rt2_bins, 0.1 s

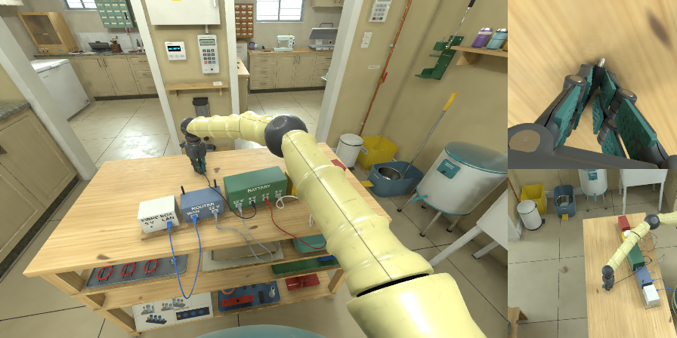R 938 150 20, 2 1 -100, 68 -73 0, 13. Base. Camera 136 -12 631, 78 -11 -62, -14 -99 0

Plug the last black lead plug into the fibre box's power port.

0 128 128 128 128 128 128 255 128 128 128
